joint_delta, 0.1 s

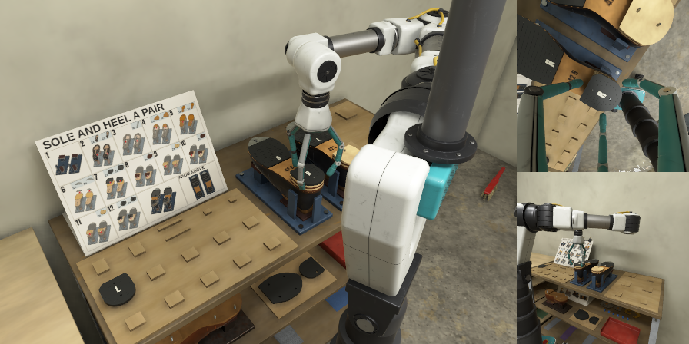R joints 81 81 -81 139 -92 91 80, 278 -262 152, -1 0 -100, -93 36 1, 88, tips 0 -51 199, 44 25 199, -44 25 199. Torso joints 365. Base. Camera -67 510 823, 42 -66 -62, -84 -54 0

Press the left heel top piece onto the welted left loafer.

R501498501500501501502501t500500500i500500500m500500500 B500500500
